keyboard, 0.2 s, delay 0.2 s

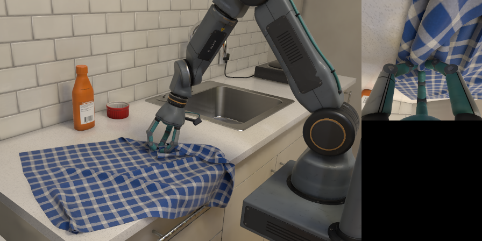R -43 482 1009, -30 95 -8, -22 -15 -96, 17, tips 0 -17 146, 14 8 146, -14 8 146. Camera 1412, 2 36 93, 100 -5 0

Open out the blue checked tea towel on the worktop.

> d2 r2 x17 thumb 0 8 -4 index -10 -5 -6 middle 10 -5 -6
